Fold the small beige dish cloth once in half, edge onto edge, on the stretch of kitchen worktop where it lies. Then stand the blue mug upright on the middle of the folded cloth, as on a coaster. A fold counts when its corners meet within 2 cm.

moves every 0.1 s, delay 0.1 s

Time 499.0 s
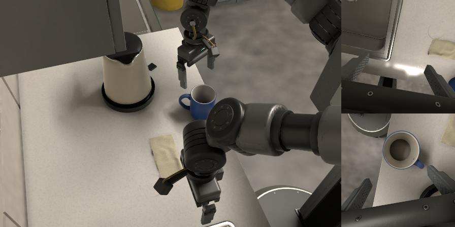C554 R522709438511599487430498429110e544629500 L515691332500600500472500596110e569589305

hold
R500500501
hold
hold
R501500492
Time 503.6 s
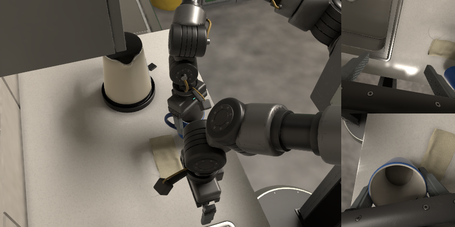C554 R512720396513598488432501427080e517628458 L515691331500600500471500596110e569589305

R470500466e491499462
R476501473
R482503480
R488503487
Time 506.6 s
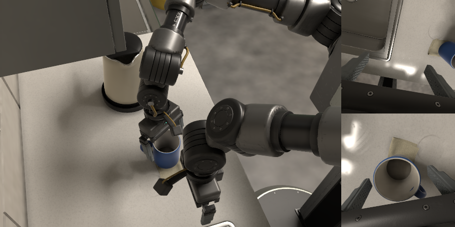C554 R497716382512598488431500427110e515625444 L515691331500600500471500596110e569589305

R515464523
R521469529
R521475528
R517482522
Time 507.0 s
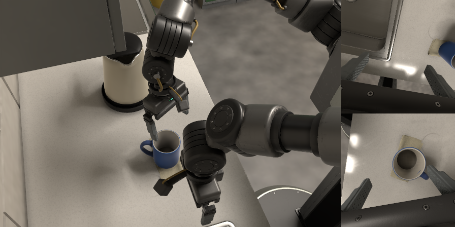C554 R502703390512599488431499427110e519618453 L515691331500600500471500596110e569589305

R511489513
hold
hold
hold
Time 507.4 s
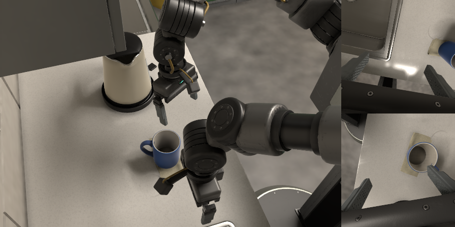C554 R507698397512598488431500427110e522615461 L515691331500600500471500596110e569589305

hold
hold
hold
hold
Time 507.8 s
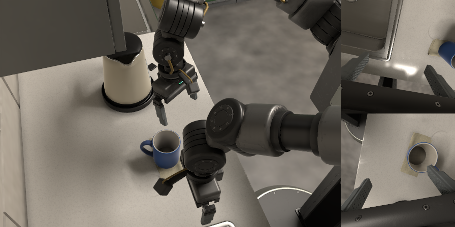C554 R507698397513598488431500427110e522615460 L515691331500600500471500596110e569589305

hold
hold
hold
hold
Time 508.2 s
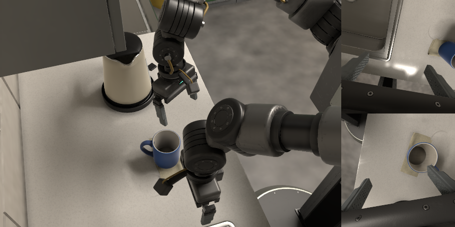C554 R507698397513598488431500427110e522615460 L515691331500600500471500596110e569589305

hold
hold
hold
hold
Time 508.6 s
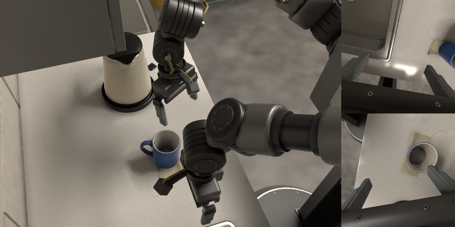C554 R507698397513598488431500427110e522615460 L515691331500600500471500596110e569589305

done
